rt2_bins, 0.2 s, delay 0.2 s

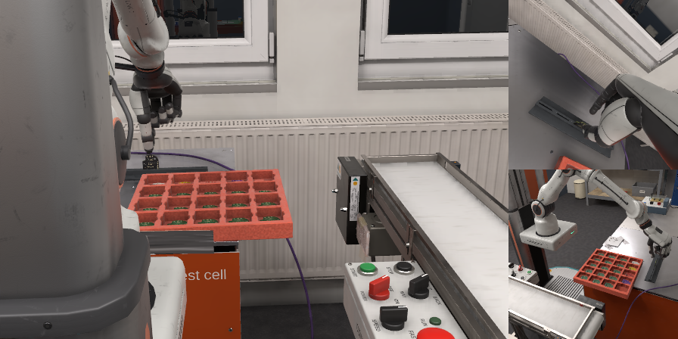R 807 16 824, 0 0 -100, 100 1 0, 15, tips 21 41 176, 22 92 178, 9 62 105, -14 57 94, -30 55 84. Base. Camera -534 -179 1190, 95 -3 -31, -4 -100 -2

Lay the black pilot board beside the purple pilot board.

0 127 128 117 128 128 128 240 128 128 128 128 128 128 128 128 128 128 128 128 128 128 128 128 128 128
